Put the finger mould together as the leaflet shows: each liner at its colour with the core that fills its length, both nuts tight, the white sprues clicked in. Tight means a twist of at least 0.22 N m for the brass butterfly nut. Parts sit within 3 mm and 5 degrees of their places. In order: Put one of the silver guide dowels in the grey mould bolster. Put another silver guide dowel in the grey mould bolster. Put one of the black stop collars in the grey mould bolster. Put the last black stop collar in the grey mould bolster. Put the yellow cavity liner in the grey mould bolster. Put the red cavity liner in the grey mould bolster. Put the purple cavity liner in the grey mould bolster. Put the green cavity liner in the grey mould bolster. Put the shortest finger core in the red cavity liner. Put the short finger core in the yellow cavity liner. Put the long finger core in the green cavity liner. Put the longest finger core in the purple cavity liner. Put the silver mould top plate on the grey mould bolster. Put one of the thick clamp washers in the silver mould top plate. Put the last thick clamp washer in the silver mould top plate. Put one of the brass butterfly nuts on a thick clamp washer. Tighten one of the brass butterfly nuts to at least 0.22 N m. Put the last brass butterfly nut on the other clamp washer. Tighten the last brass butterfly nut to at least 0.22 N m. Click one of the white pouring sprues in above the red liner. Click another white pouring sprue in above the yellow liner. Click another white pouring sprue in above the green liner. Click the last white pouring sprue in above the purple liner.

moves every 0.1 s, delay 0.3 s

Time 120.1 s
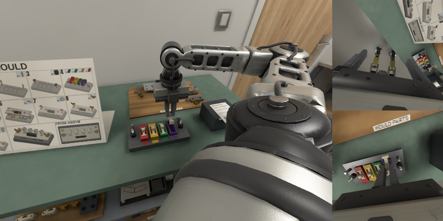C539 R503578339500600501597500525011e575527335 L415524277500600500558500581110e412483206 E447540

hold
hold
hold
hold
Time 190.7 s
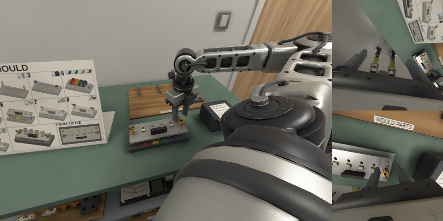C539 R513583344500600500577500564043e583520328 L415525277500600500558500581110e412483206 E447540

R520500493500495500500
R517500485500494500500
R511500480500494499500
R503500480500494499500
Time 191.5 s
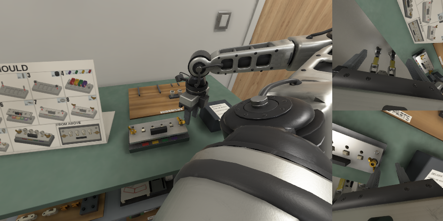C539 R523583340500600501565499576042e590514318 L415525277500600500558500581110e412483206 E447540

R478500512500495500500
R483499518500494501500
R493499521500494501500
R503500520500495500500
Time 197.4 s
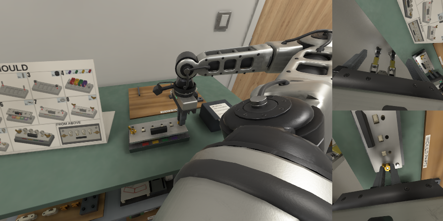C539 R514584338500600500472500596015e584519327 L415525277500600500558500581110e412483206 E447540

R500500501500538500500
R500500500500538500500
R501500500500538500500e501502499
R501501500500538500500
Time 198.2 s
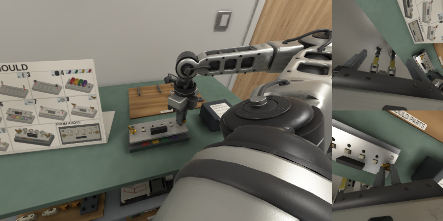C539 R514584338500600500568500574015e584519326 L415525277500600500558500581110e412483206 E447540

R500500500500499500500
R500500500500489500500
hold
hold
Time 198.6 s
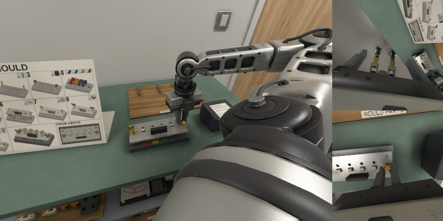C539 R514584338500600500590500544016e584518326 L415524277500600500558500581110e412483206 E447540

hold
R501500500500510500500
R501500499500519500500
R501500500500515500500
hold
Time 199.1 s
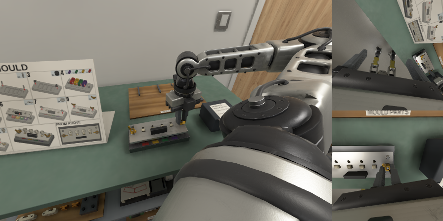C539 R514584337500600500589500545015e584518326 L415524277500600500558500581110e412483206 E447540

hold
R501500500500502500514
hold
hold
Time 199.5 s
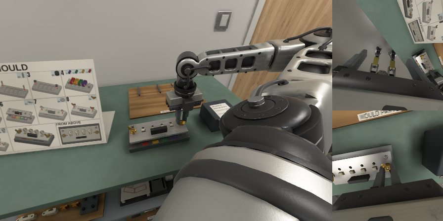C539 R514584337499600500595500531015e584518326 L415525277500600500558500581110e412483206 E447540

hold
hold
hold
R499493500
R499486502
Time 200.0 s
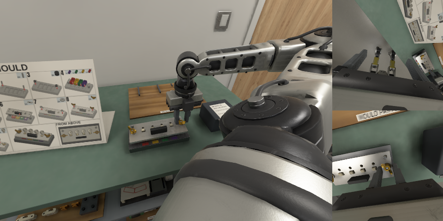C539 R514584337500600500595500530029e585517326 L415524277500600500558500581110e412483206 E447540

R499484507
R499486515500499500500
R497489530500495500500
R496491542500490500505
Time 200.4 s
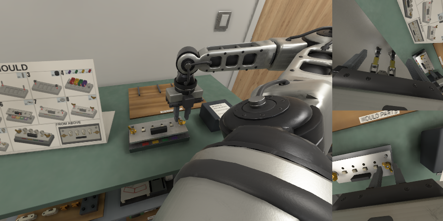C539 R514580338500600500595500530029e585517326 L415524277500600500558500581110e412483206 E447540

R497496549500488499500
R497499551500487499500
R496501551500487500500
R495501551501487500500
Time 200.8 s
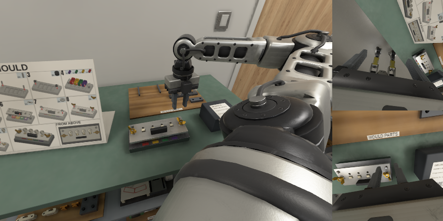C539 R512575353499600500592501539034e582520329 L415524277500600500558500581110e412483206 E447540

R493503552501487500500
R491505552501487500500
R492508547501488500500
R494511539501490500500
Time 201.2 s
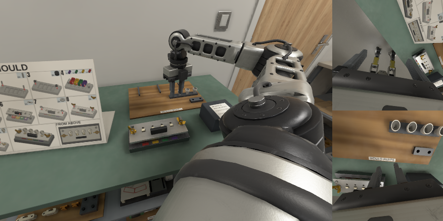C539 R510575375500600499582501557034e572527337 L415524277500600500558500581110e412483206 E447540

R496513529502493500500
R498514521
R499511512501499499500
R500508504
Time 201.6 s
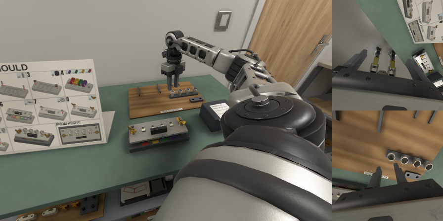C539 R506580395500600499571501570034e556536345 L415524277500600500558500581110e412483206 E447540

R500504501501500500500
R500501500
hold
hold
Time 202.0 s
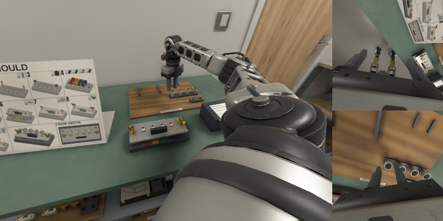C539 R506584398500600499571500571034e554537345 L415524277500600500558500581110e412483206 E447540

hold
R501504500
R502509500
R501513499
R500514499
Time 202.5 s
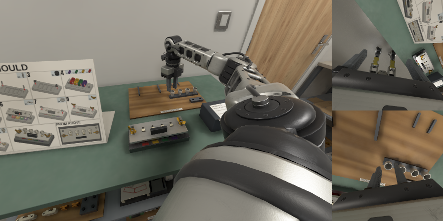C539 R506584398500600500571500571034e554537345 L415524277500600500558500581110e412483206 E447540

R500510500
R500506500e501497500
hold
hold
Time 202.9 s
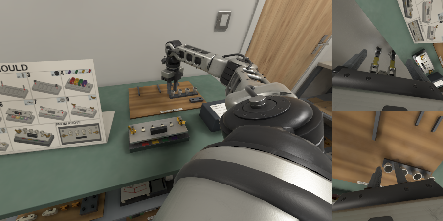C539 R506589398500600500571500571034e555538345 L415524277500600500558500581110e412483206 E447540

hold
R500500500500500500476
hold
hold
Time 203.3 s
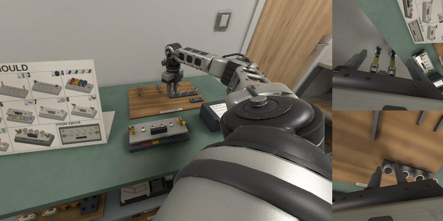C539 R506590398500600500571500571034e555538345 L415525277500600500558500581110e412483206 E447540

hold
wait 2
R500492500
R499484498
R497480492500499500500
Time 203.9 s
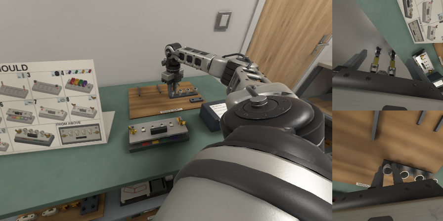C539 R506590398500600500571500571023e555538345 L415525277500600500558500581110e412483206 E447540

R494480485500497500500
R490483477500493500500
R486486470499488500500
R483490464499484500500
